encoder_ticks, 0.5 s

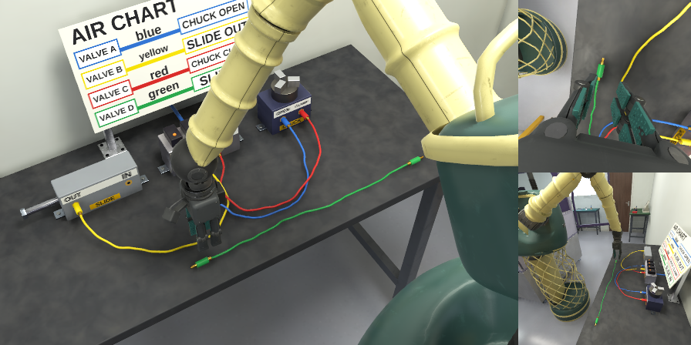R joints 124 14 20 110 -60 -29 -14, 677 -153 85, 0 0 -100, 94 -35 0, 35. Torso joints 780. Base. Camera 60 306 1131, 46 -47 -75, -73 -69 -2
3453,2211,2275,3305,1369,1723,1893,35,780,0,0,2048

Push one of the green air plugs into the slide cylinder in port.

3438,2193,2269,3310,1348,1746,1888,35,780,0,0,2048
